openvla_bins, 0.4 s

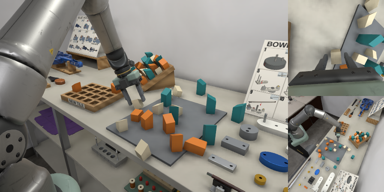R -32 19 860, 38 88 28, 88 -26 -39, 54. Base. Camera 406, -4 -91 -41

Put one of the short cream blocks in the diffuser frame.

129 130 129 128 128 128 125 128 128 128
